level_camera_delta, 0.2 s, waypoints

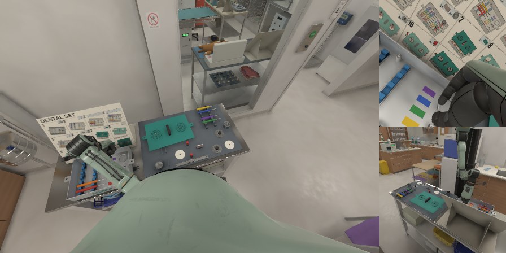R -453 747 297, 11 96 -27, -25 29 92, 6, tips 20 38 149, 21 75 150, 8 53 87, -13 48 79. Base. Camera 1699, 0 82 57, 100 0 0

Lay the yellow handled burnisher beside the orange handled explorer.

R541500532503500499501t500500500m500500501r500500500
